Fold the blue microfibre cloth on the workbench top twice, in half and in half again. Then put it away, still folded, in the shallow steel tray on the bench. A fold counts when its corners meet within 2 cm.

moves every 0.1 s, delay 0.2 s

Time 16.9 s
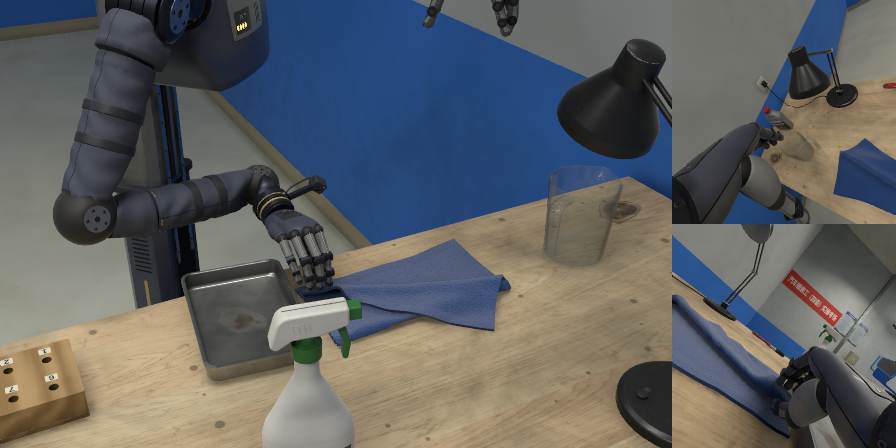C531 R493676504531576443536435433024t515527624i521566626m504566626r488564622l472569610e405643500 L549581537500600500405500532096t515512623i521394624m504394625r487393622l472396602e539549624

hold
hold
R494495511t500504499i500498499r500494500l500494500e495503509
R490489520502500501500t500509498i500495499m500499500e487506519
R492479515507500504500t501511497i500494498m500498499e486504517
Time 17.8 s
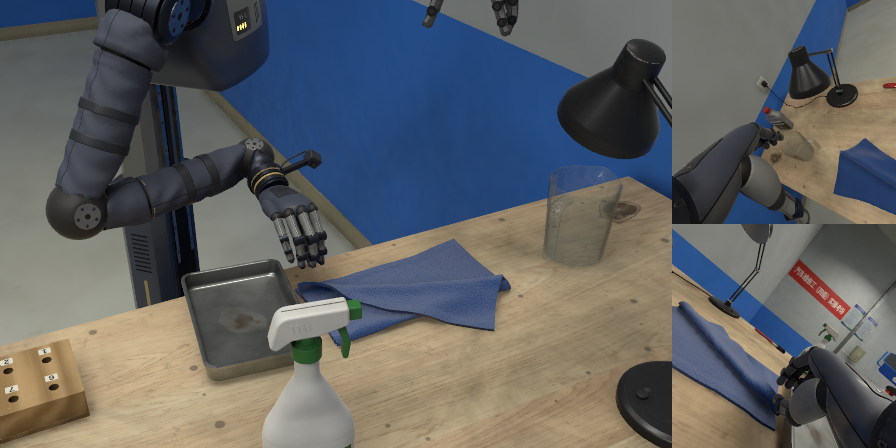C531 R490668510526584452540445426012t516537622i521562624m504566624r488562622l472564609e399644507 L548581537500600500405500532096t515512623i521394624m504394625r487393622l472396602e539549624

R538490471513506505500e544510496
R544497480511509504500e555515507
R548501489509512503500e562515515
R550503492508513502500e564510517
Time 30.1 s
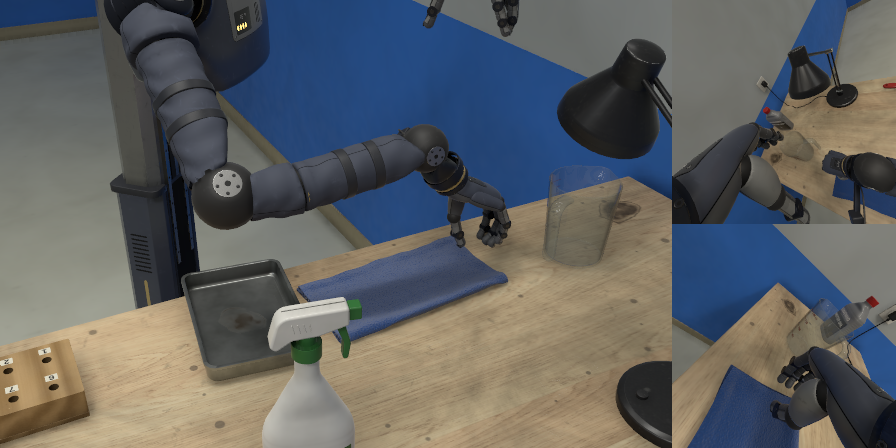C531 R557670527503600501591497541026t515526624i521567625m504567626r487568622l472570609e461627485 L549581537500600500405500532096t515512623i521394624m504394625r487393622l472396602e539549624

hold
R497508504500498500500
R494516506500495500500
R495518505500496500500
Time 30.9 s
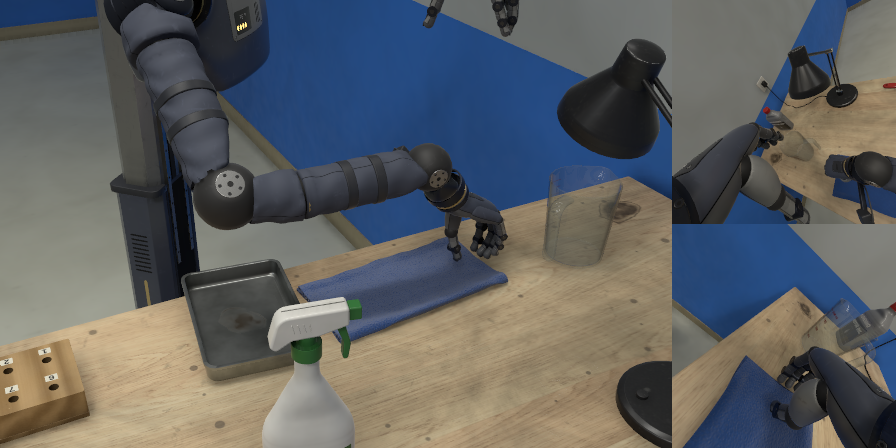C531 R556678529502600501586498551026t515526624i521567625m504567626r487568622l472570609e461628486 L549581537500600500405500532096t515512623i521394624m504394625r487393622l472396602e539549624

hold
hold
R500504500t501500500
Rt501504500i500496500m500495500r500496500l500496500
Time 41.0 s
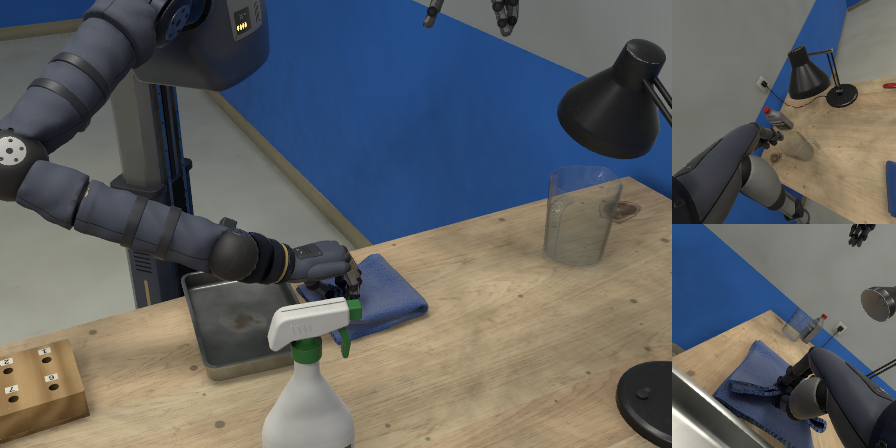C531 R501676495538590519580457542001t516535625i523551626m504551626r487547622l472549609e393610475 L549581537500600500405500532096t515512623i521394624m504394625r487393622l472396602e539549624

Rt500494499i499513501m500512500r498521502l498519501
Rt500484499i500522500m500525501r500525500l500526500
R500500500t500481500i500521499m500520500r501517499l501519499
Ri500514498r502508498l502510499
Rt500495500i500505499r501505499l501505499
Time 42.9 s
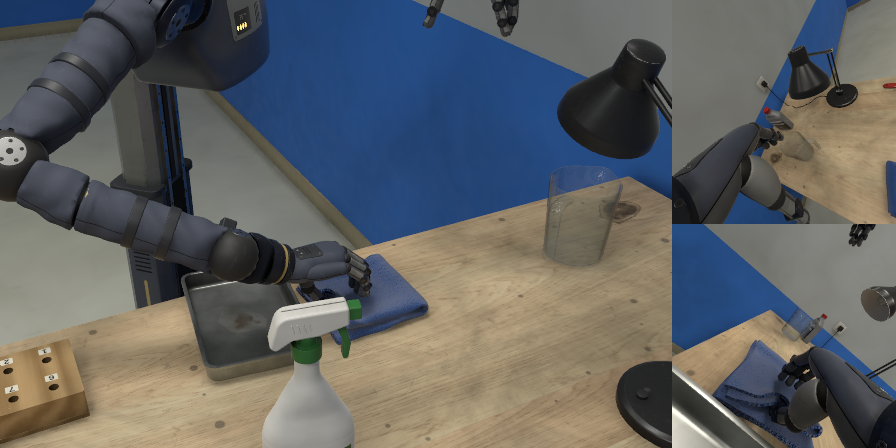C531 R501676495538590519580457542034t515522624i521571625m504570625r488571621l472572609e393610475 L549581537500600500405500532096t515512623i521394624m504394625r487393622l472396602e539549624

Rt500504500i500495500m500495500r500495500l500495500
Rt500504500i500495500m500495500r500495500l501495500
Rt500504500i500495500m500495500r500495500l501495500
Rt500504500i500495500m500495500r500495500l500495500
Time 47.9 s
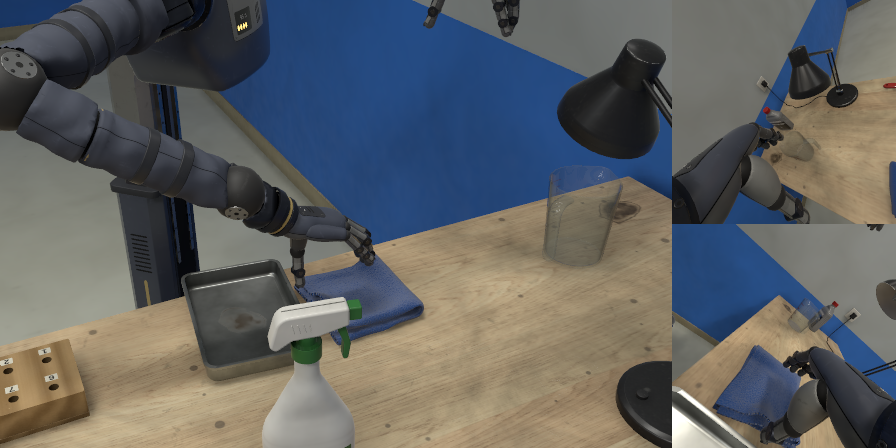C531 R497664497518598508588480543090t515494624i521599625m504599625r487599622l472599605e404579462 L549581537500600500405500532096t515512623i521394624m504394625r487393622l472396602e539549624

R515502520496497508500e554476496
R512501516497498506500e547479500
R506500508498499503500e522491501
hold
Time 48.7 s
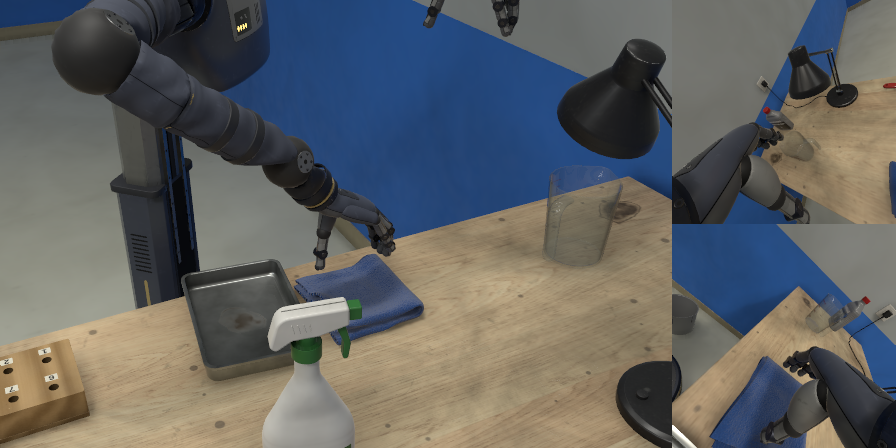C531 R504665507503600501587497549090t515494624i521599625m504599625r487600622l473599605e432567458 L549581537500600500405500532096t515512623i521394624m504394625r487393622l472396602e539549624

R501504501e500504500 L501505501e500504500
R500512500e500512500 L500512501e500512500
R499517500e500517500 L499516500e500517500
R500516500e500516500 L500515499e500516500
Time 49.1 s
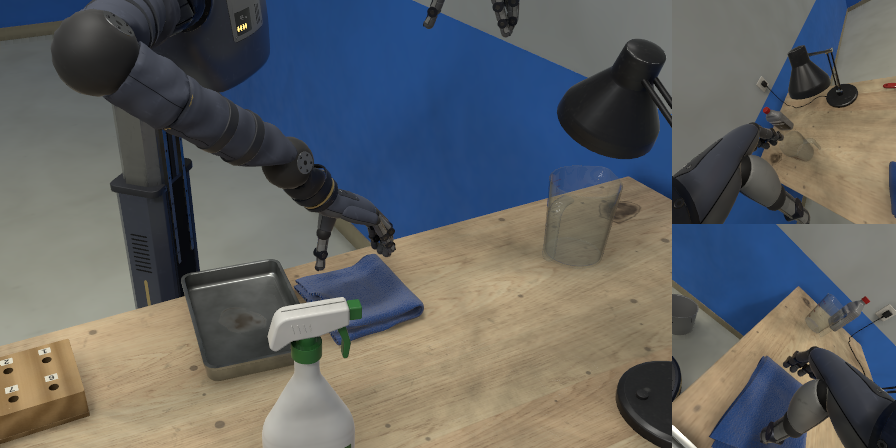C531 R504665507503600501587497549090t515494624i521599625m504599625r487600622l473599605e432568458 L549582537500600500405500532096t515512623i521394624m504394625r487393622l472396602e539550624

R500509500e500509500 L500509500e500509500
Re499503500 L500503501
hold
hold
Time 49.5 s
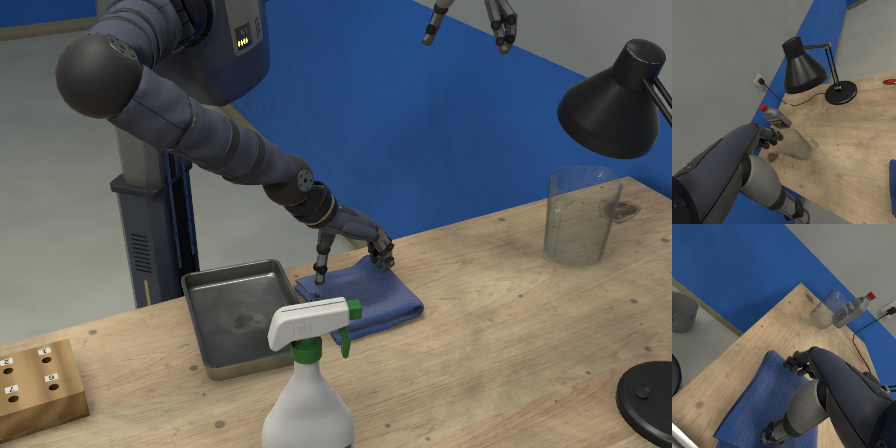C531 R504672507503600501587497549090t515494624i521599625m504599625r487600622l473599605e432574458 L549588537500600500405500532096t515512623i521394624m504394625r487393622l472396602e539556624

R500500500 L500500500
hold
Re505496501
Re510491502
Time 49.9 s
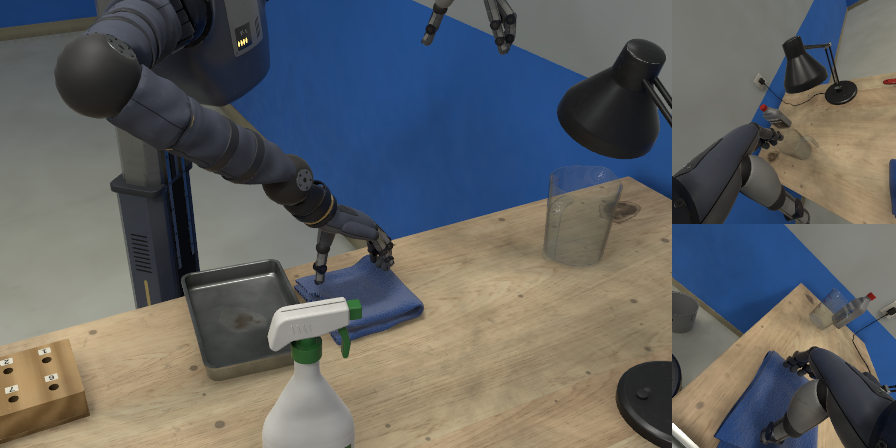C531 R504672507503600501587497549090t515494624i521599625m504599625r487600622l473599605e432574458 L549588537500600500405500532096t515512623i521394624m504394625r487393622l472396602e539556624

Re511488502
Re512489503
Re511490503
Re510492503
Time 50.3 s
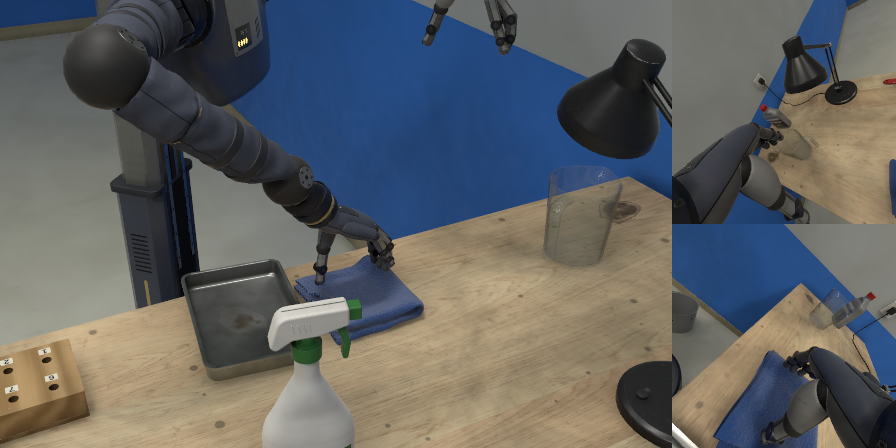C531 R504672507503600501587497549090t515494624i521599625m504599625r487600622l473599605e435571459 L549588537500600500405500532096t515512623i521394624m504394625r487393622l472396602e539556624

Re510492503
hold
Re506495502
R500502500e510495503
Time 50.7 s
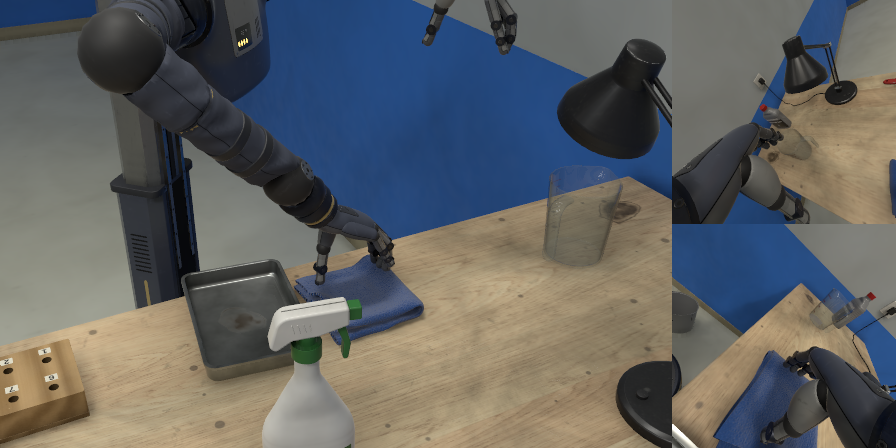C531 R504672507503600501587497549090t515494624i521599625m504599625r487600622l473599605e439566460 L549588537500600500405500532096t515512623i521394624m504394625r487393622l472396602e539556624

R499511501500500501500
R499518501
R500518500e513510501
R500513500e519499504
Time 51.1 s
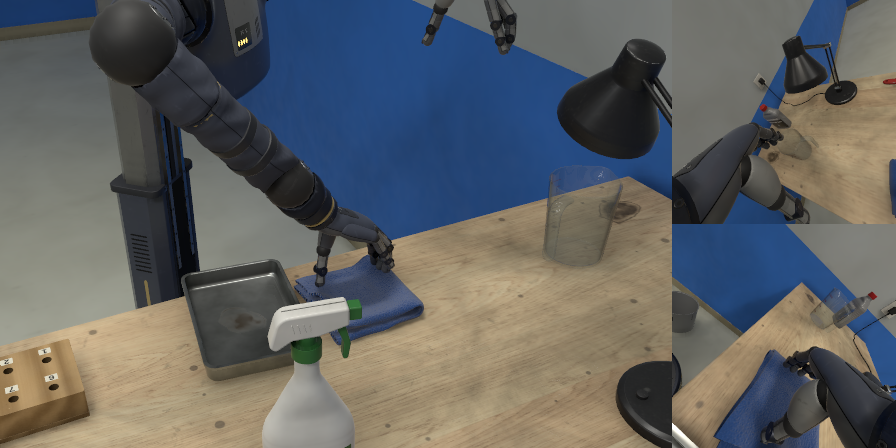C531 R504674507502600501587498549090t515494624i521599625m504599625r487600622l473599605e442566461 L549588537500600500405500532096t515512623i521394624m504394625r487393622l472396602e539556624

Re511498503
hold
R499504500t501502501
hold
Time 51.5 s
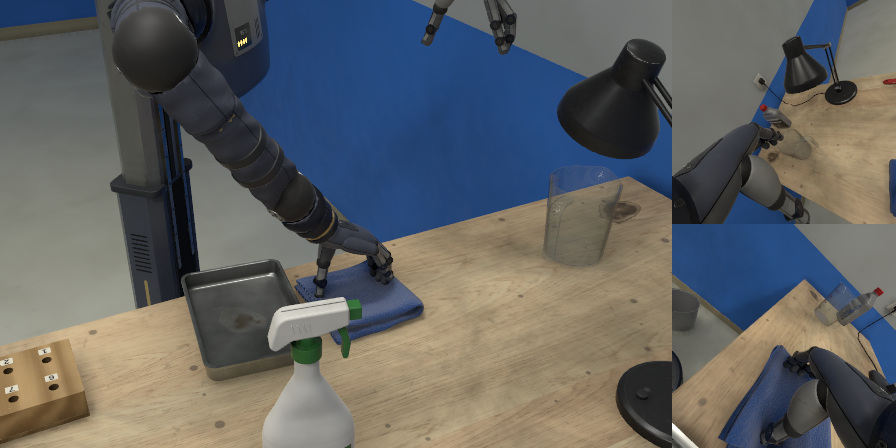C531 R504678507502600501587498549091t514493624i521599625m504599625r487600622l473599605e448567462 L548588537500600500405500532096t515512623i521394624m504394625r487393622l472396602e539556624

Rt501507501i500496500m500495500r500496500l500496502
Rt501505500
Ri500495500m500495500r500496500l500496502
Rt501506500i500495500m500495500r500495500l500496502
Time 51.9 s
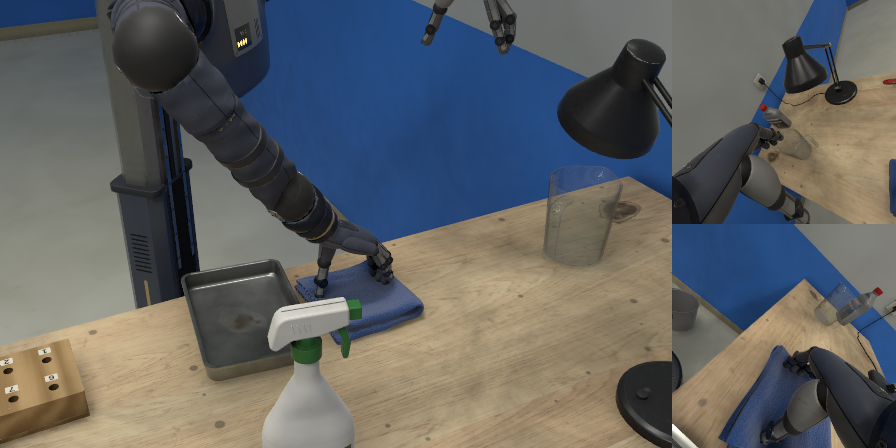C531 R504678507502600500587498549090t514493624i521598625m504598625r487599622l473598606e448567462 L548588537500600500405500532096t515512623i521394624m504394625r487393622l472396602e539556624

Rt501508501i500494500m500494500r500495500l500496502
Rt501509501i500494500r500495500l500496501
Rt501508501i500494501m500494501r500495500l500496501
Rt501508501i500493501m500495501r500495500l500496500
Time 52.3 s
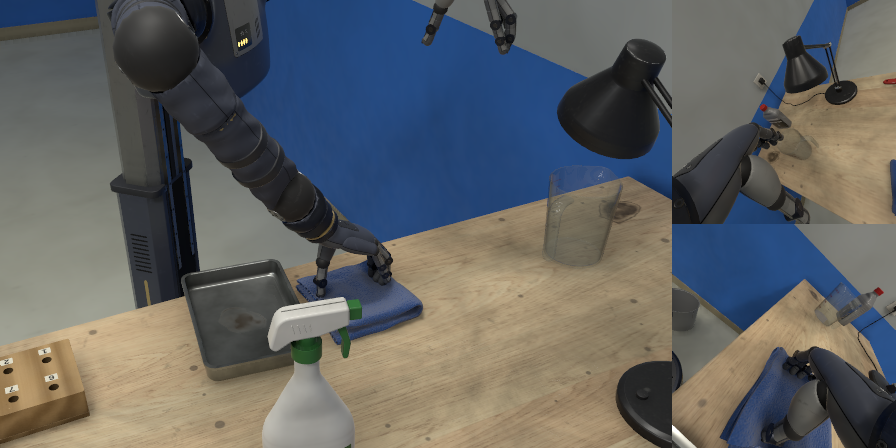C531 R504679507502600500587498549083t514495624i521594625m504593625r487593622l472592608e448567462 L549588537500600500405500532096t515512623i521394624m504394625r487393622l472396602e539556624

Rt501508500i500494500m500495500r500495500l499499499
Rt501508501i500496500m500495500r500495500l499501499
Rt501508501i500496500m500495500r500495500l499503498
Rt500508500i500495500m500495500r500495500l499503498
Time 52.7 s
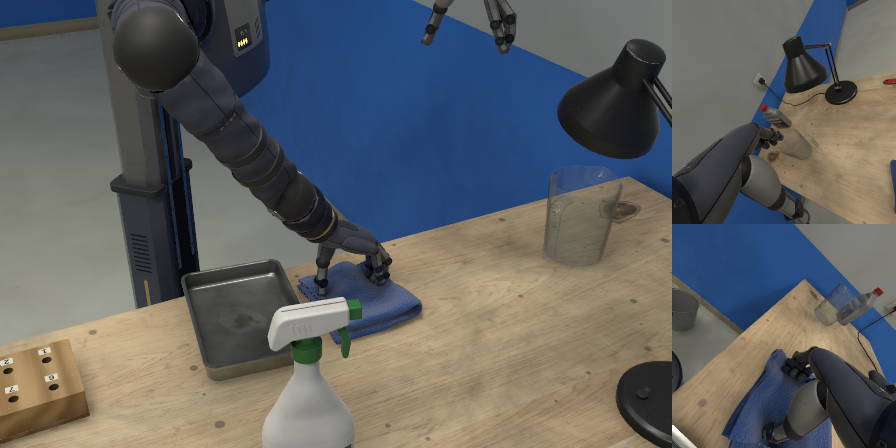C531 R504678507502600500587498549075t514498624i521589626m504588625r487588622l473583611e448567462 L549588537500600500405500532096t515512623i521394624m504394625r487393622l472396602e539556624

Rt500507500m500495500r500495500l499503498
Rt500507500i500495500m500495500r500495500l499508498
Rt501508500i501495500m500495500r500495500
Ri501495500m500495500r500495500
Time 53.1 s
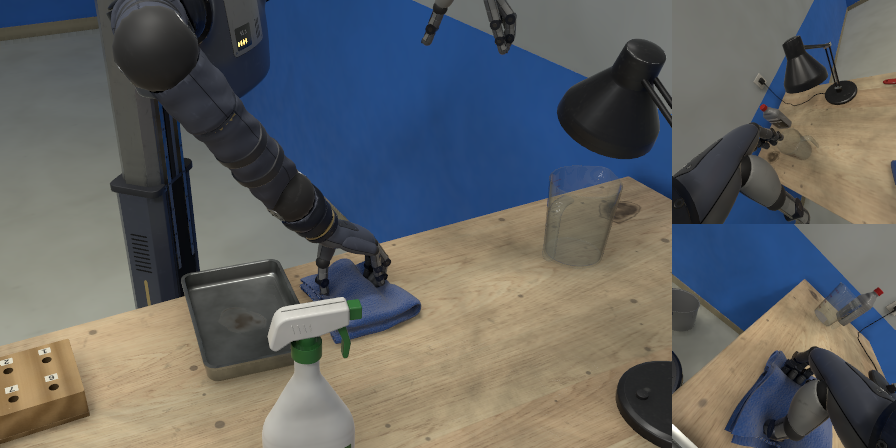C531 R504678507502600500587498549067t514503624i520585625m504584625r487583622l473582611e448567462 L548588537500600500405500532096t515512623i521394624m504394625r487393622l472396602e539556624

Rt501508501i500495500m500495500r500495500
Rt501508501i500495500m500495500r500495500
Ri500495500m500495500r500495500
Ri500495500m500496500r500495500
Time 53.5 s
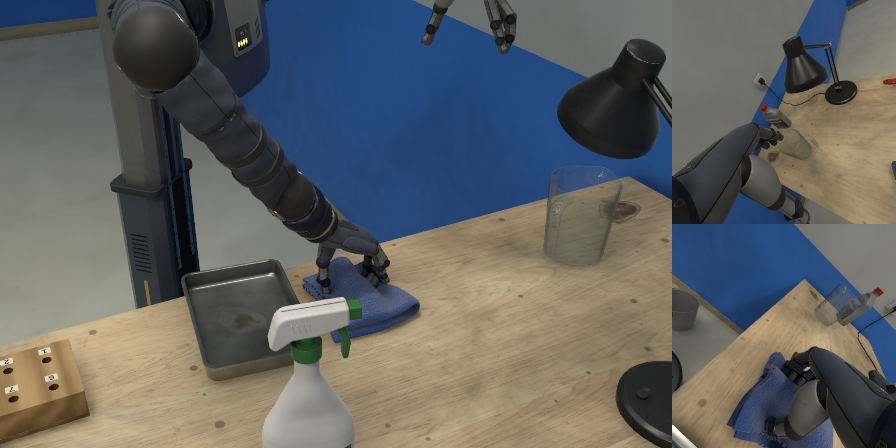C531 R504678507502600500587498549059t515506624i521581625m504579625r487578622l472590609e448567462 L549588537500600500405500532096t515512623i521394624m504394625r487393622l472396602e539556624

Ri500495500m500496500r500495500
Ri500495500m500496500r500495500
Ri500495500m500496500r500495500
Rt500501500i500495500m500496501r500494500
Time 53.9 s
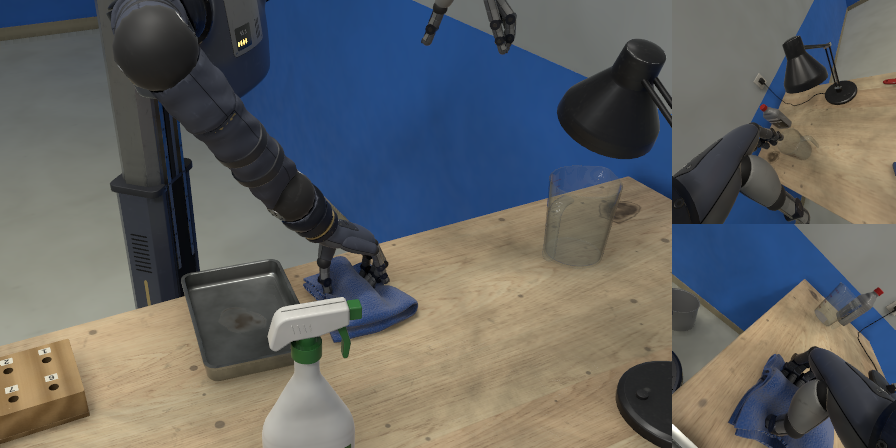C531 R504678507502600500587498549052t515508624i521576625m504574625r488572622l472590609e448567462 L548588537500600500405500532096t515512623i521394624m504394625r487393622l472396602e539556624

Ri500495500m500496501r500494500
Ri500495500m500496500r500494500
Ri500495500m500495500r500494500
Ri500494500m500495500r500494499
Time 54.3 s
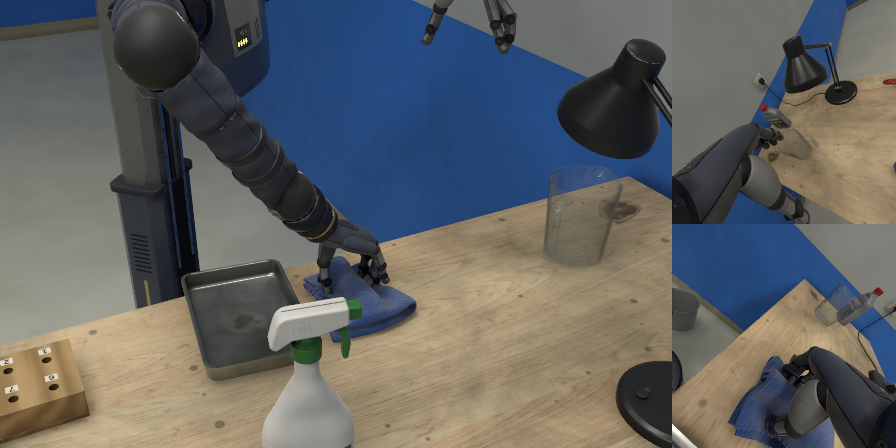C531 R504678507502600500587498549048t514507624i521571625m504570625r487566622l472590609e448567462 L548588537500600500405500532096t515512623i521394624m504394625r487393622l472396602e539556624

Ri500494500m500495500r500494499
Ri500494500m500495500r500494500
Ri500494500m500495500r500495500
Ri500493499m500495500r500495500
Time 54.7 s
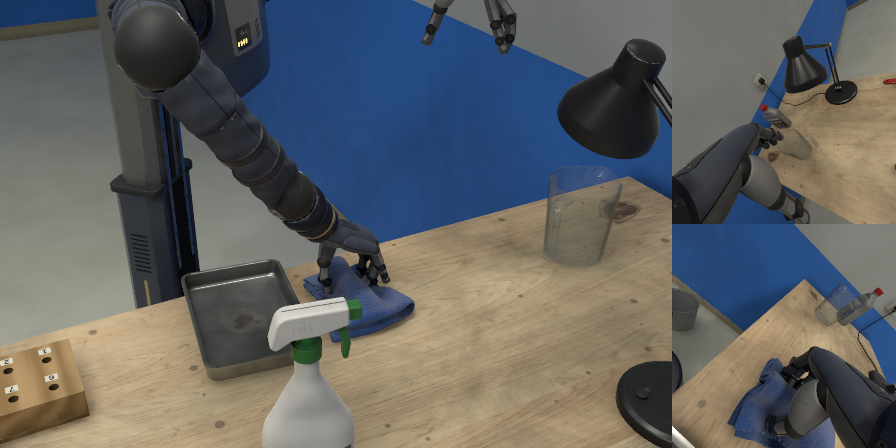C531 R504678507502600500587498549043t514507624i521566626m504564625r487560622l472590609e448567462 L549588537500600500405500532096t515512623i521394624m504394625r487393622l472396602e539556624

Ri500493499m500495500r500494499
Ri500493499m500495500r500494500
Rm500495500r500494500
Ri500495500m500495500r500494500
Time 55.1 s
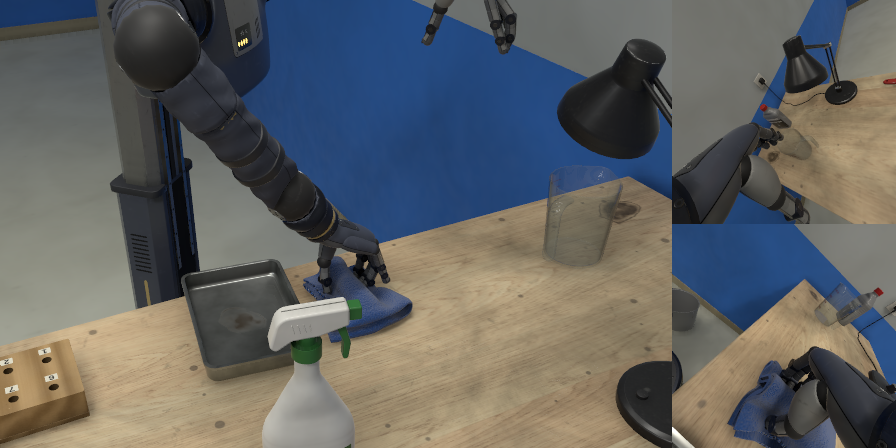C531 R504678507502600500587498549038t514507624i521560626m504559625r487554622l472590609e448567462 L549588537500600500405500532096t515512623i521394624m504394625r487393622l472396602e539556624

Ri500495500m500495500
Ri500494500m500495500
Ri500493499m500495500
Ri500493498m500494500
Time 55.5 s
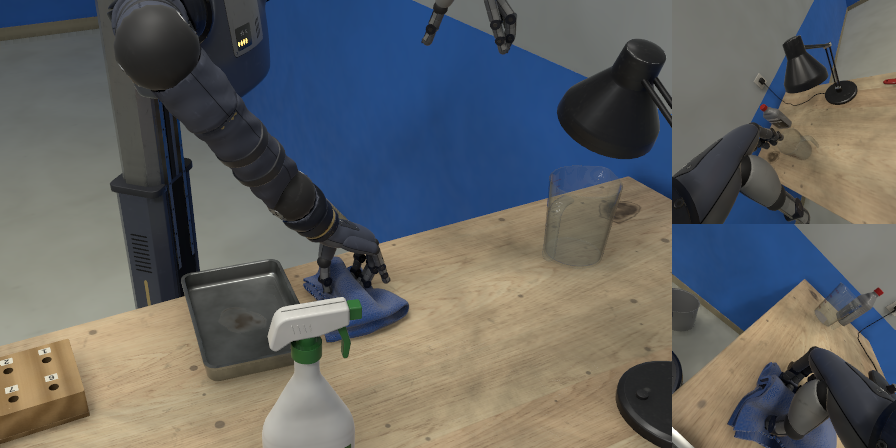C531 R504678507502600500587498549033t514507624i521555626m504553625r487548622l472590609e448567462 L549588537500600500405500532096t515512623i521394624m504394625r487393622l472396602e539556624

Rt501511500i500496499m500498499
Rt501518499i500494498m501497498
Rt502525497i499491496m501496497
Rt502525497i499489496m501494498l501499500
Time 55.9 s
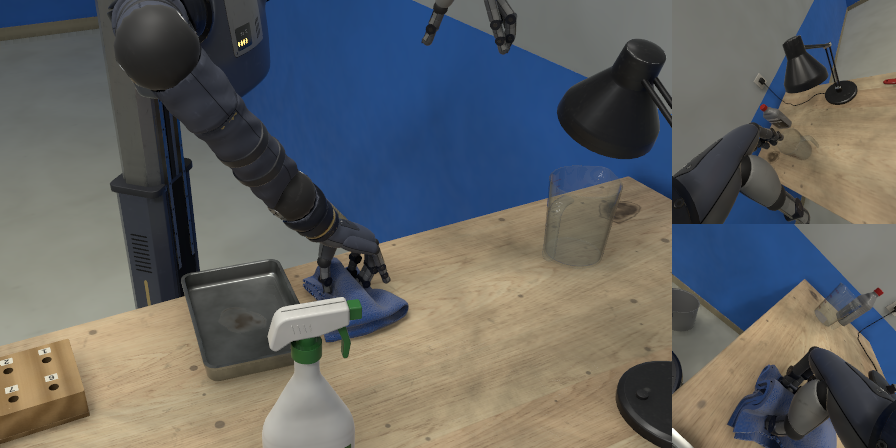C531 R504678507502600500587498549027t514507624i521549625m504549626r487547622l472590609e448567462 L549588537500600500405500532096t515512623i521394624m504394625r487393622l472396602e539556624

Rt502522497i499490496m500494498
Rt502521497i499490496m500494498
Rt502522497m500494498l500499500
hold
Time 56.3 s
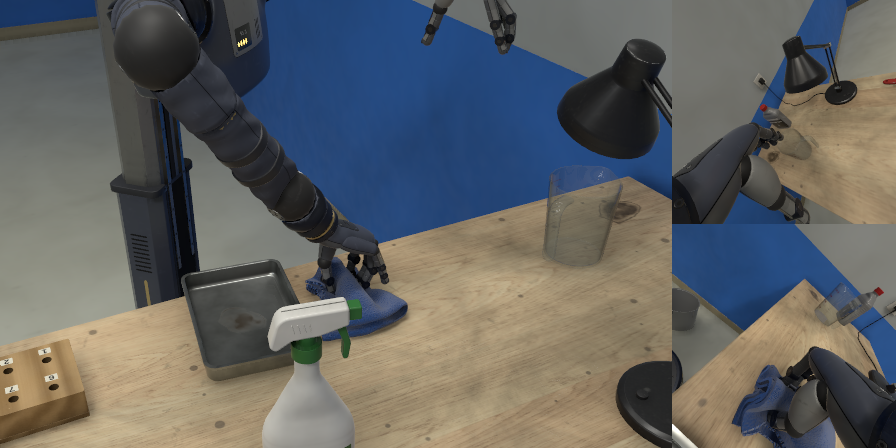C531 R504678507502600500587498549019t515514624i522547625m504548625r487547622l473589609e448567462 L548588537500600500405500532096t515512623i521394624m504394625r487393622l472396602e539556624

Rt502523496l500498500
hold
Rt502523496
Rl500499500
hold
Rl500499500
Rt502524496l500499500
Rl500499500
Rl500499500
R499502499l500499500
R499495499
R499487500l500499500
R499479500
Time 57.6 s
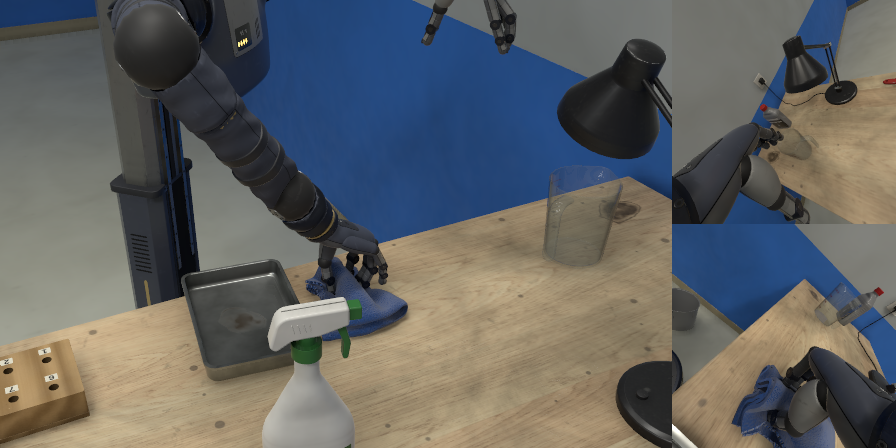C531 R504678507502600500587498549017t515515624i522546624m504547625r487547622l473584609e448567462 L549588537500600500405500532096t515512623i521394624m504394625r487393622l472396602e539556624

R500474501l500499500
R500473501l500499500
R500477501
R500487500l500499500
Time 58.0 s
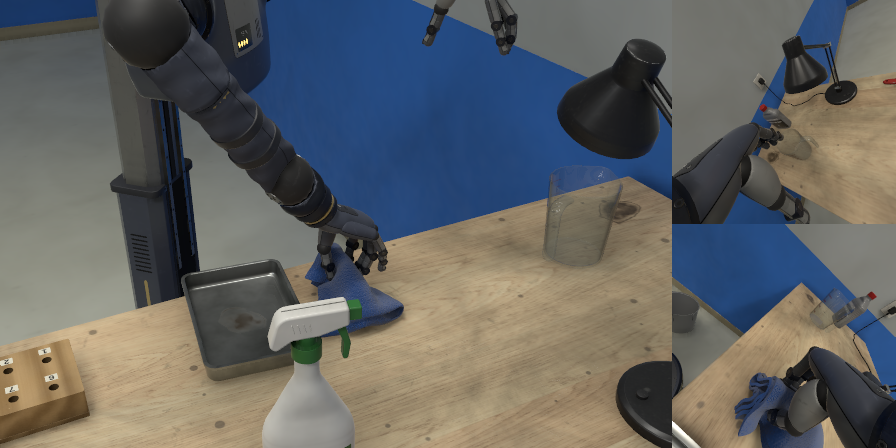C531 R504670507502600501587498549016t515516625i522547624m504547626r487547622l473583609e446559463 L549588537500600500405500532096t515512623i521394624m504394625r487393622l472396602e539556624

R500496500
Rl500499500
hold
Rl500499500
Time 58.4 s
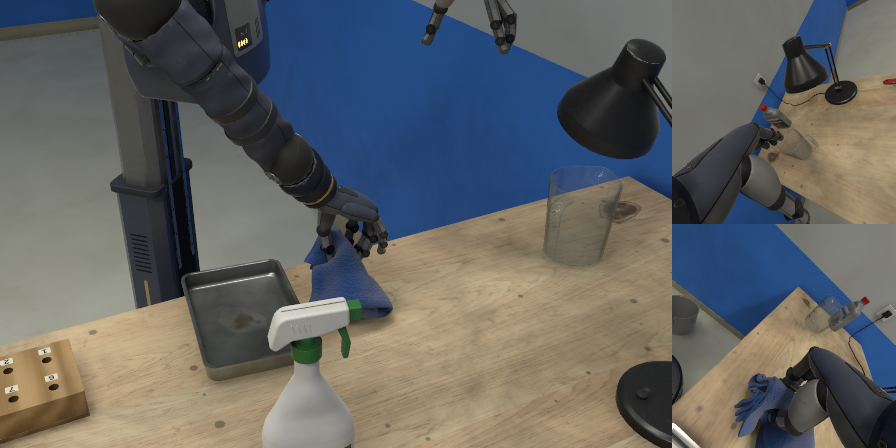C531 R504664507502600501587498549016t515516625i522547624m504547626r487547622l473582609e444553465 L549588537500600500405500532096t515512623i521394624m504394625r487393622l472396602e539556624

hold
Rl500499500
hold
Rl500499500
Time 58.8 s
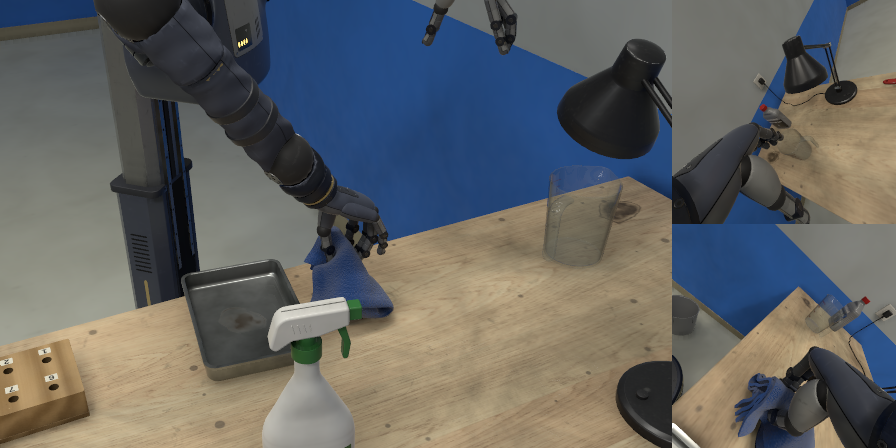C531 R504664507502600501587498549016t515516625i522547624m504547626r487547622l473581609e444553465 L549588537500600500405500532096t515512623i521394624m504394625r487393622l472396602e539556624

Rl500499500
hold
Rl500499500
Rl500499500
hold
Rt502523496l500499500
Rl500499500
hold
Rt501523496m501494497l500499500
Rl500499500
hold
R496493499500501500500l500499500
R491484496l500499500
R487477495500501500500
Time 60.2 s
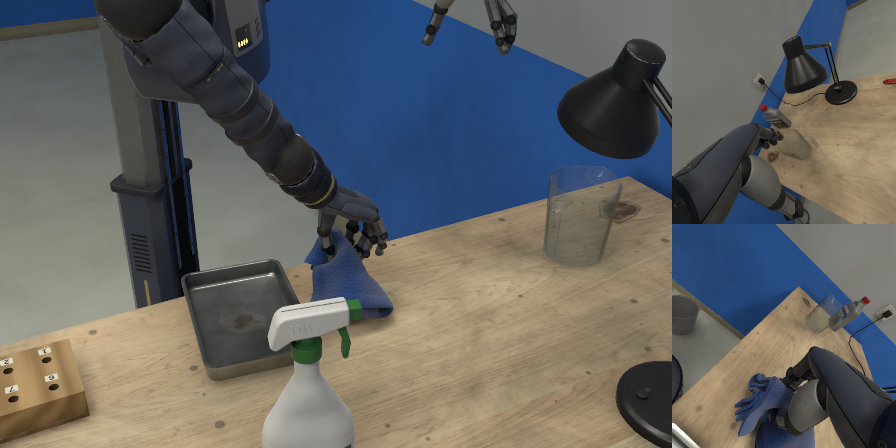C531 R504663507502600501587498549016t515516625i522547625m504548626r487547622l472577609e444553465 L549588537500600500405500532096t515512623i521394624m504394625r487393622l472396602e539556624

R484474494l500499500
R477477490500502501500l500499500
R470485486500503501500
R466492484500503500500l500499500
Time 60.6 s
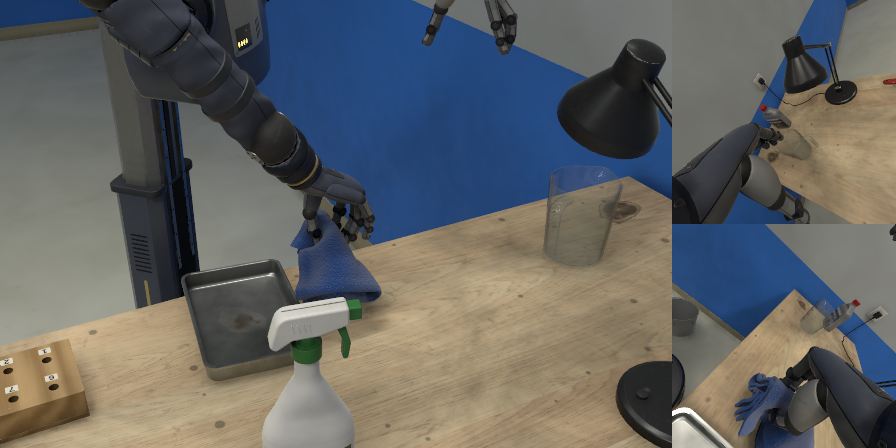C531 R497653504502600501588498547016t515516625i522547625m504548626r487547622l472576609e434545467 L549588537500600500405500532096t515512623i521394624m504394625r487393622l472396602e539556624

R464497484500503500500l500499500
R464501484500503501500
R465505484499503501500l500499500
R469507486499502501500
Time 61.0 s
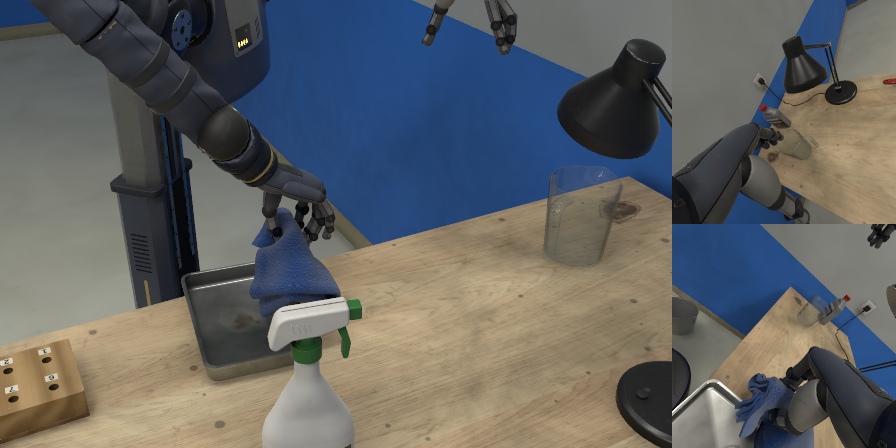C531 R482650497503600501590497542016t514516625i522547625m504548626r487547622l472575609e414542470 L549588537500600500405500532096t515512623i521394624m504394625r487393622l472396602e539556624

R474509489500502501500l501499500
R478510490500502501500t502523496l501499500
R482508491
R488505495500501501500l500499500e488505503
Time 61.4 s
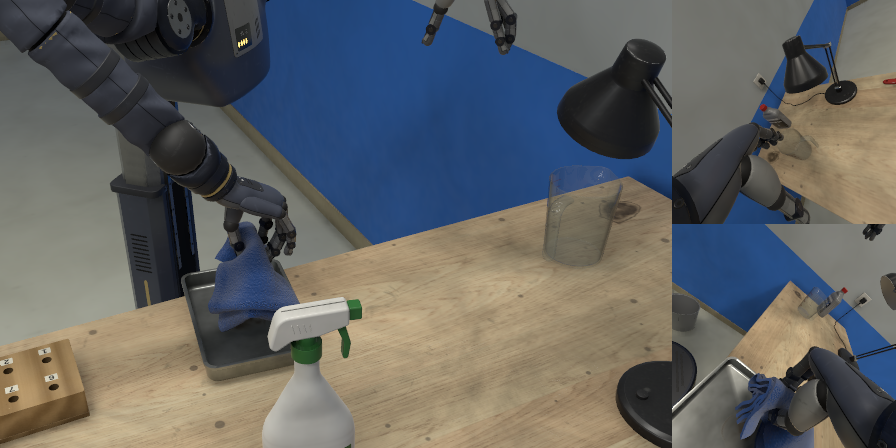C531 R471653492503600501592497539016t514516625i522547625m504548626r487547622l472574609e398545473 L549588537500600500405500532096t515512623i521394624m504394625r487393622l472396602e539556624

Rt503524495
hold
Rl500499500
hold
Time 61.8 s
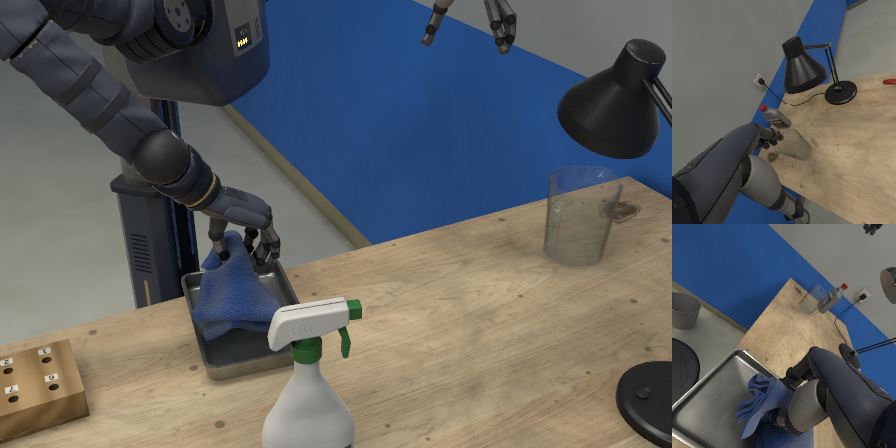C531 R465655490502600501592498538016t514516625i522547625m504548626r487547622l473573609e393547474 L548588537500600500405500532096t515512623i521394624m504394625r487393622l472396602e539556624

hold
Rl500499500
hold
hold
